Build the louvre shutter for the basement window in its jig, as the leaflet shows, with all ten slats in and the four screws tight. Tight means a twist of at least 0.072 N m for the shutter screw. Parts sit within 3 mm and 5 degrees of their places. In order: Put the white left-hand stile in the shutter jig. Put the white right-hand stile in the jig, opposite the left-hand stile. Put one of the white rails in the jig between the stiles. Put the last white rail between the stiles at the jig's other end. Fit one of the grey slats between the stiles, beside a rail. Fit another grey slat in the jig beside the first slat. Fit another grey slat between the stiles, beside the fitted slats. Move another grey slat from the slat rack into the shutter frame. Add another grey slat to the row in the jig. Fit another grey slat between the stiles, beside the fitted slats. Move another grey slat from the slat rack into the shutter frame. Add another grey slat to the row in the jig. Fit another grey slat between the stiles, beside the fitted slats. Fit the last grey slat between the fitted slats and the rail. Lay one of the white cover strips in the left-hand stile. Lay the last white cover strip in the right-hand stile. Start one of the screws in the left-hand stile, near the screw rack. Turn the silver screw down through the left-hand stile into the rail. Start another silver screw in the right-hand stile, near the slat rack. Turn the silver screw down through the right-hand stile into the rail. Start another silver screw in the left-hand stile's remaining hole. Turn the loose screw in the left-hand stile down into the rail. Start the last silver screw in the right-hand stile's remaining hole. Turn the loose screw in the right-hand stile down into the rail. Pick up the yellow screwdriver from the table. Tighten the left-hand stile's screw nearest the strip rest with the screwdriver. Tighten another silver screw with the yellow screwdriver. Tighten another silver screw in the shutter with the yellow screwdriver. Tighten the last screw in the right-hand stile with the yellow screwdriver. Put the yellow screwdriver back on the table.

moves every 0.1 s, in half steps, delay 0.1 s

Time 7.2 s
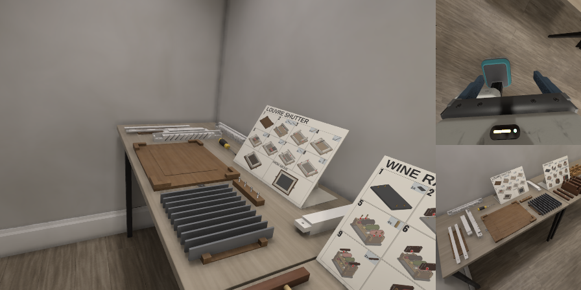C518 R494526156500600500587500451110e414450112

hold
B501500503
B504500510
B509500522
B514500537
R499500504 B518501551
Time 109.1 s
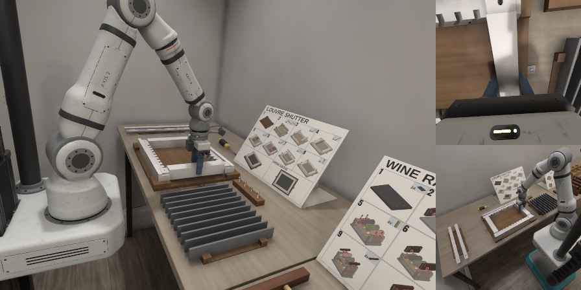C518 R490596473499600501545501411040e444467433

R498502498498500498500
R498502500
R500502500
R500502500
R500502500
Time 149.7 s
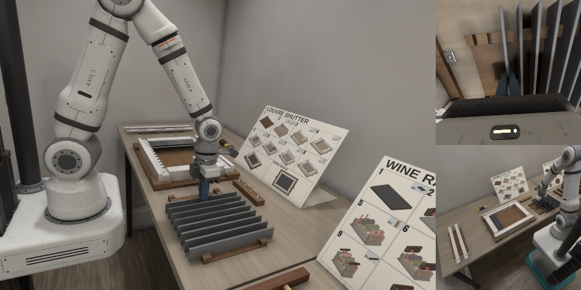C518 R499598425501600499544499410005e445464414

R500464502
R499444506502500500500
R495438515504500501500
R486444537509500504500
R478458561514500508500
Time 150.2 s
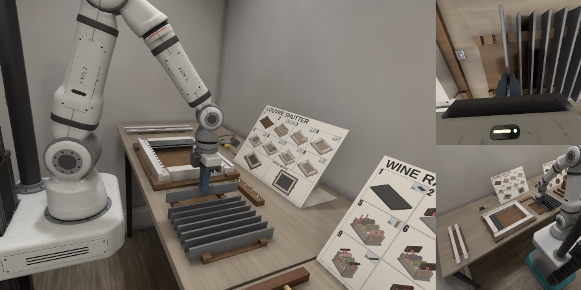C518 R499588426501600501544500410005e436461412

R472472582518500509500
R466482592520500511500
R463484596523500512500
R463484598523498512500
R463486598523498512500
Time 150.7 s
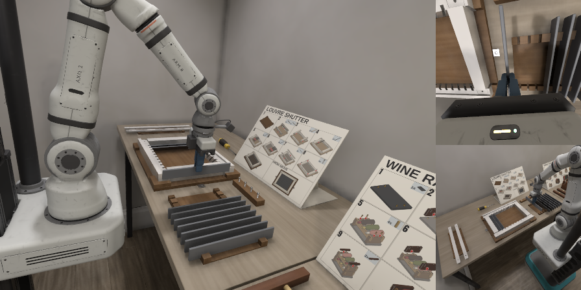C518 R491580446493599515543517411005e431460413

R463488598523500512500
R463490598523500512500
R465492598524500512500
R465496598524500512500
R467498597522500510500
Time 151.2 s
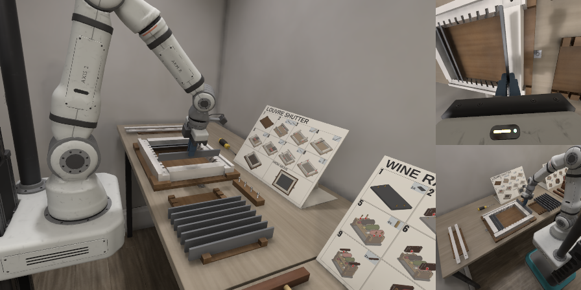C518 R482577472483593533542537417005e432461418

R465502598522500510500
R463508596523500512500
R464510596523500512500
R464510596523500512500
R463508596522500510500
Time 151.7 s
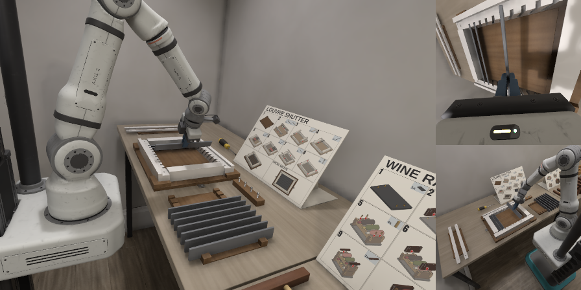C518 R474578494476584549538554425005e438463426

R464510592522500510500
R469518577518500509500
R476526559513502506500
R484532535507502503500
R491532518
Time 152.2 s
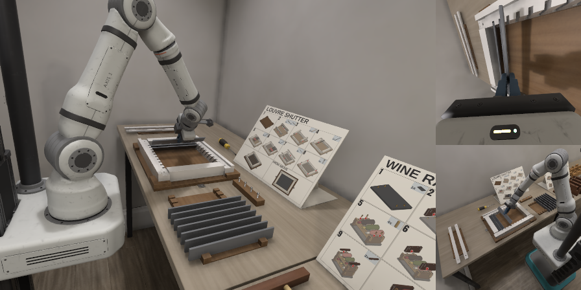C518 R466582518469571563532570436005e443468438

R497522507
hold
R500500500
hold
hold
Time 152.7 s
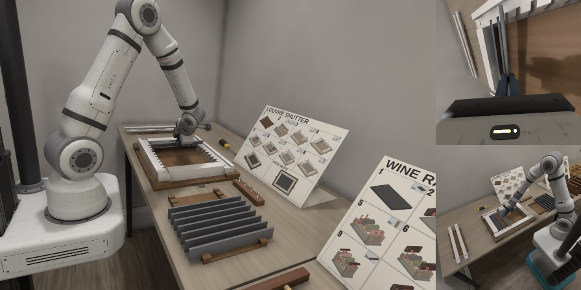C518 R464586521469571563532571437005e445470442

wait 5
R500502500
R502504500
R502504500
R502504500
R502504500
R502504500500498502500
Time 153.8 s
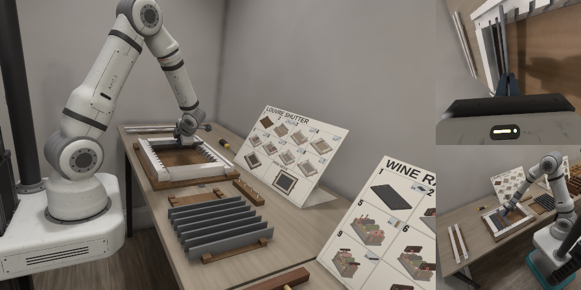C518 R465587521469571563532571437005e446471443

R502504500
R502504500
hold
hold
hold
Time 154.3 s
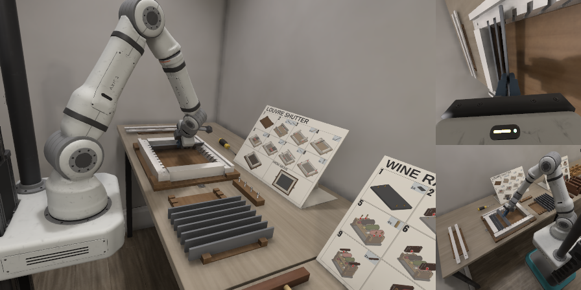C518 R465588521468570563532571437005e447472443

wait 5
R500500500
R498502502
R498504502498502498500
R496506503
R496504503
R498506502
R498506502
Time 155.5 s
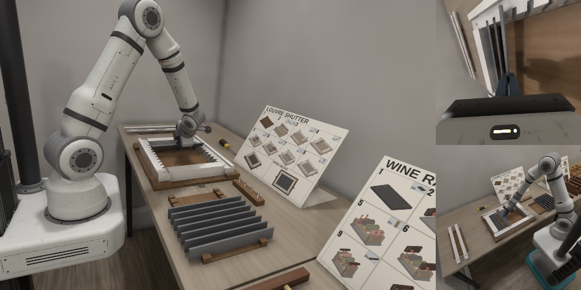C518 R465589521469571563532570436005e447472444

R498506502
R498506502
R498506502
R498508502
R498506502
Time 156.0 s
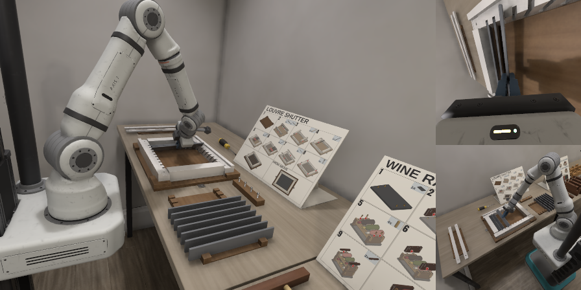C518 R464590522469571563532571437005e447472445

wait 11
R498502498
hold
hold
R498502498
hold
hold
R498502498
hold
hold
hold
hold
hold
hold
R497500496
hold
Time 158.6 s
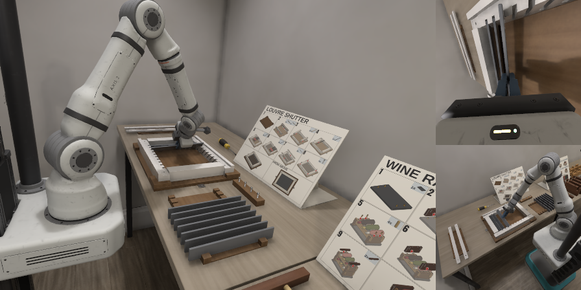C518 R464590522469571563532570437005e447472445

R500498498
R502498498
R502496498
R502496498
hold
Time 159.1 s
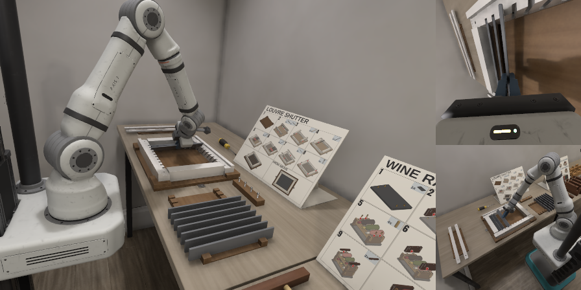C518 R464590522468571563532570436005e447472445

R500498498
hold
R497500496
hold
hold
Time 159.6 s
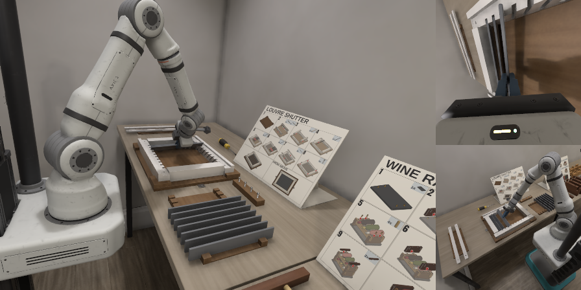C518 R464590521469571563531570436005e447472444

R496500499
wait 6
R496502501500498502500
R496504501498496502500
R496504503498496502500
hold
R496504503498496502500
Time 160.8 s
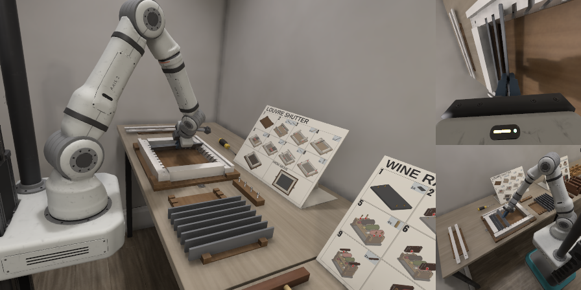C518 R464590522468571562532570436005e447472445

R496504503
R496504503500498502500
R496504501500498502500
R496504501
R496504501498498502500
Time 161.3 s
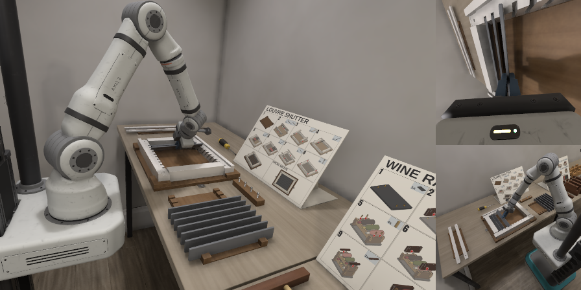C518 R464591522465571561532571437005e448473446

hold
hold
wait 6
R496502501
R496504503500500498500
R495508507
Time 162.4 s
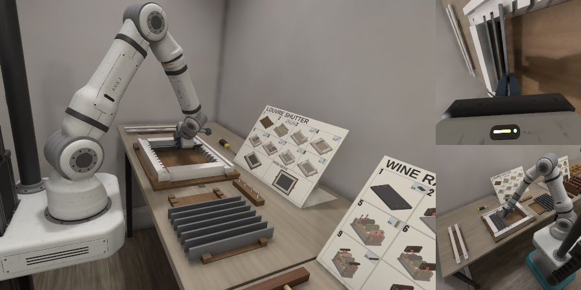C518 R463591523464570561531571437005e449474447

R493508507
R495508507
R495508507
R495508507
R495508507
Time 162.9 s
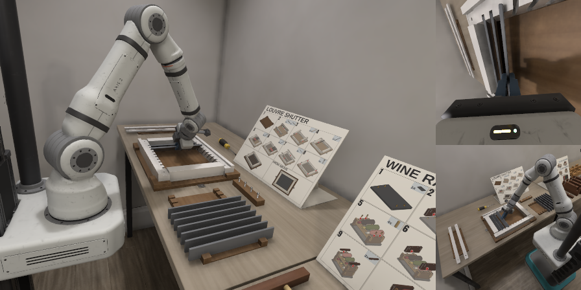C518 R463593524464571561532571437005e449475448

R495506507
R495506507
R495508507
R495508505
R495506505
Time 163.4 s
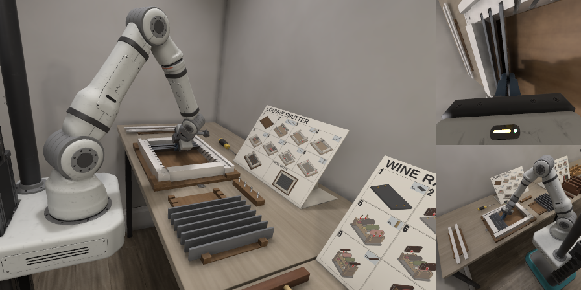C518 R462595526464571561532570437005e450476451

hold
hold
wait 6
R498500498500500500515
R498500498500500500511
hold
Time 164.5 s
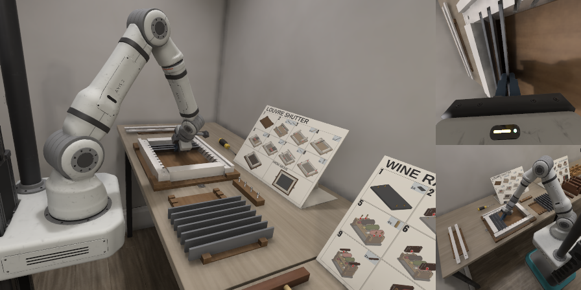C518 R461596527464571561532571437005e450476451

hold
hold
hold
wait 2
R506488491
R512474477
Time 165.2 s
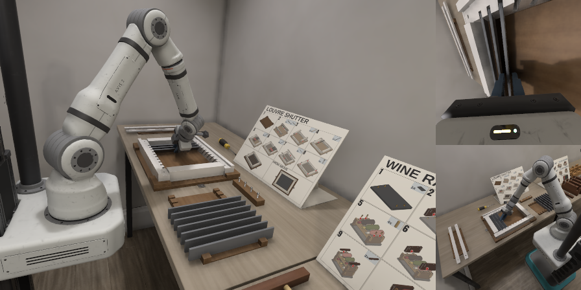C518 R461596527464571561532570437016e450476451

R521464458497500496500
R528464442493500495500
R533470425486500492500
R535478412482500491500
R538480408482500489500
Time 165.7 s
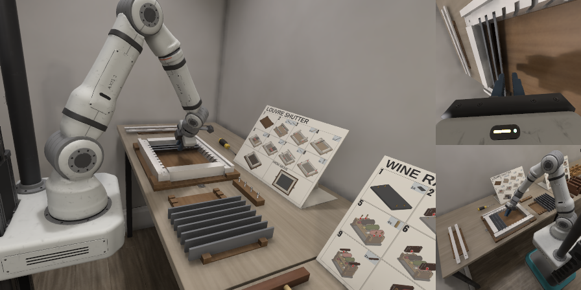C518 R467588512467576556535565432016e447470441

R538480406482500489500
R537480404482502489500
R537482404480502489500
R539484403480500489500
R539486403480500489500
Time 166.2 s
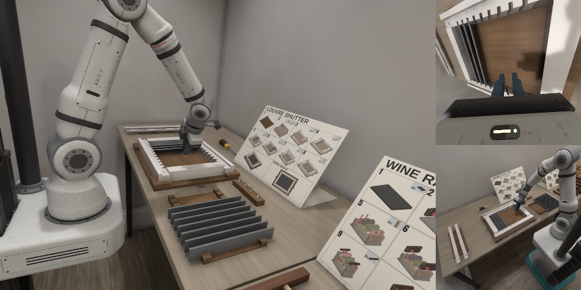C518 R476583490474586545539552424016e440464427

R539490401480500489500
R539492401479500487500
R539498403479500487500
R539502403480500489500
R539506401480500489500
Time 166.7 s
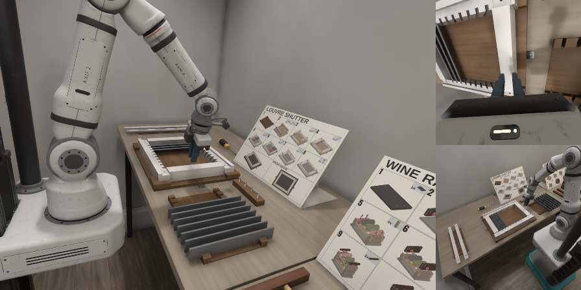C518 R486580462484595528543532416016e435461417

R541508401479500487500
R539508401479500487500
R539508401480502489500
R539510401480502489500
R539512403479500487500
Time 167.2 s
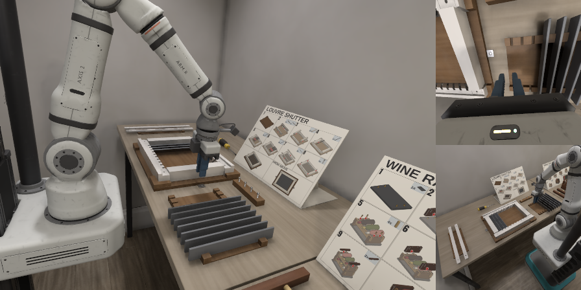C518 R496582437493599512544514411016e434461413

R535522412482500489500
R530534428486500492500
R520550454491500496500
R510558478493500497500
R505554493
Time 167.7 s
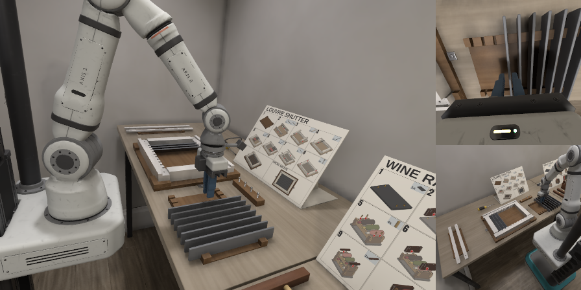C518 R503589419500600501545501411016e440462411

R502540498
R500522500
hold
hold
hold
R500500500500500500484
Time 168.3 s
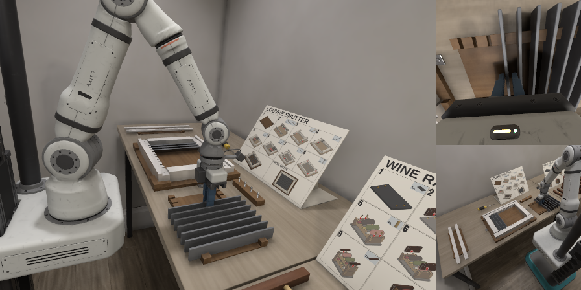C518 R503598418500600500545500411016e448465412

hold
hold
hold
hold
hold
hold
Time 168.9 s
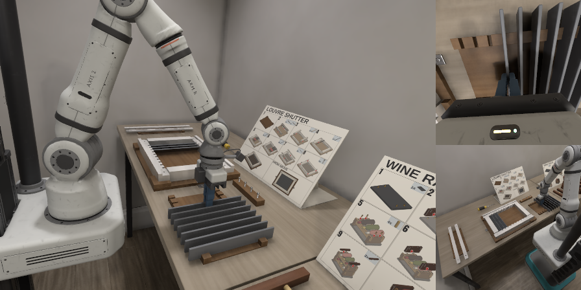C518 R503598419500600500545500411005e448465412

hold
R502482498
R500464498
R498444502
R494438513502500500500
R485444539509500504500
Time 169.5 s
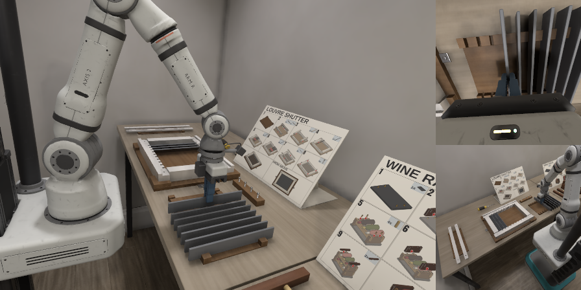C518 R503591419500600500545500410005e442463411

R477458563516500507500
R472472582518500509500
R466480592520500511500
R463484596522500510500
R463486598524500510500
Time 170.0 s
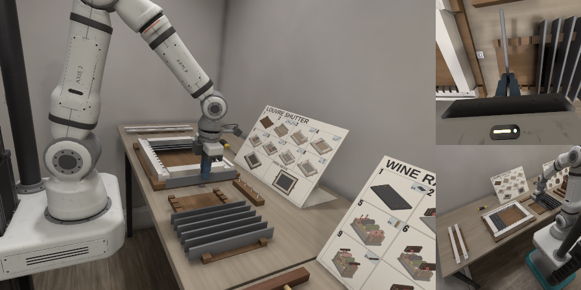C518 R497581435495599511544512411005e433461412

R463486598524500510500
R463486596523500512500
R463490596523500512500
R463494596524502510500
R463498596524502510500
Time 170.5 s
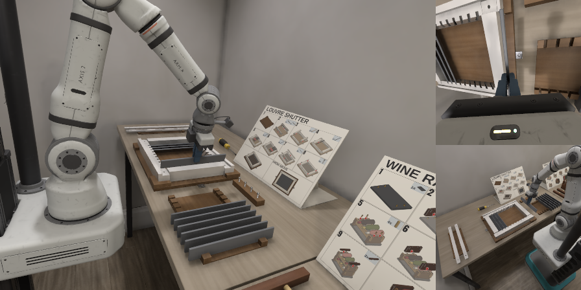C518 R488578460487594530542533416005e432461415

R462500594522500510500
R463504596522500510500
R463506598524500510500
R463508598524500510500
R464508596522502510500
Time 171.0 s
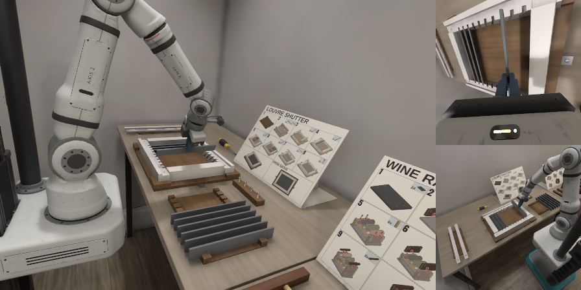C518 R479578485479585548538552424005e436462421

R466508595523502512500
R466510592522500510500
R471518578518500509500
R478526559513502506500
R486530535
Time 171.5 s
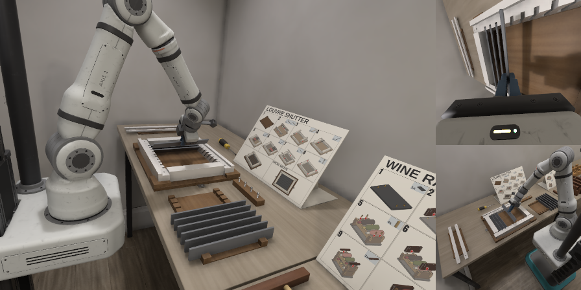C518 R470581509473574562533568434005e442466433

R493530518
R497520507
hold
hold
hold
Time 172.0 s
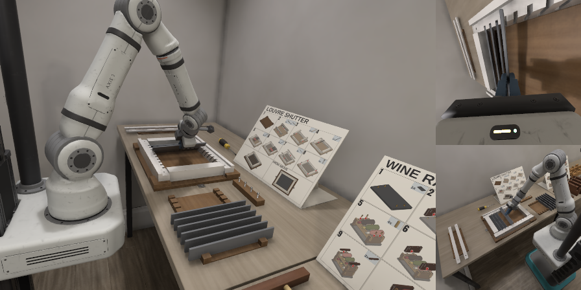C518 R469587514472571565532570436005e446469438

hold
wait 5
R502500502502498502500
R503502504
R503504504
R500504502
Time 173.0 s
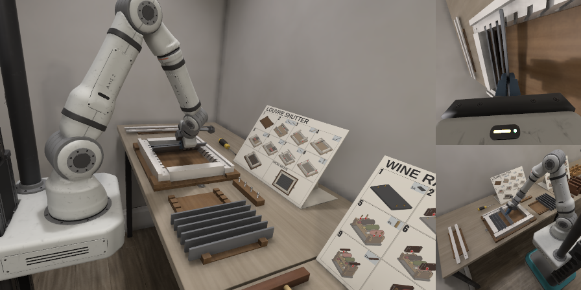C518 R469587514472570565532571437005e447470439

R500504500
R500504500
R500504500
R498504500
R498504502
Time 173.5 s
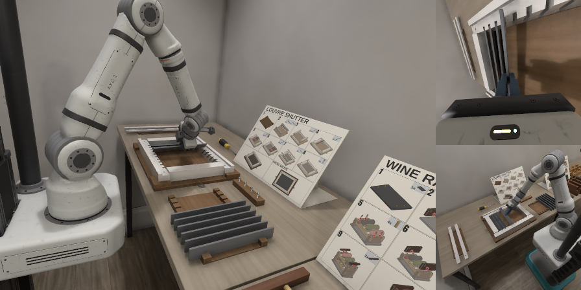C518 R469588515471570565532571437005e448470440

R498504502
R499504504
R498502502
hold
R500500500
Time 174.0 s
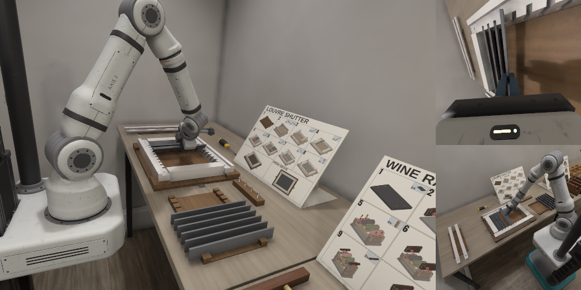C518 R469589515471570565532571437005e448471441

R500500500
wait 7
R498498498500500498500
R497498496
R496500499
R498504500498498500500
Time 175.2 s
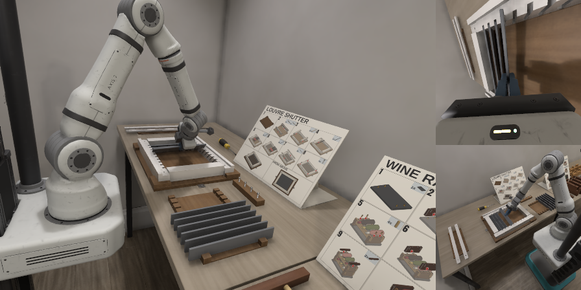C518 R468589515472571565532571437005e447470440

R498506502
R498506502498498502500
R498504502
R499506504498496500500
R497506505498496500500
